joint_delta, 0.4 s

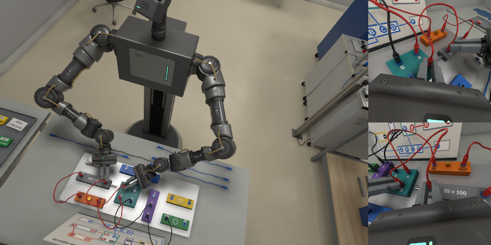R joints 60 29 -103 105 15 -58 -104, 597 -70 886, 81 30 -50, 35 -94 -1, 12. L joints 69 31 -113 96 11 -21 -104, 598 37 880, 58 -68 -46, -76 -65 0, 12. Torso joints 780. Base. Camera 885 224 1986, -56 0 -83, -24 96 16

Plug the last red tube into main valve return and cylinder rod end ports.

R502503511509472492514488 L508503501511485494508488 B500500500
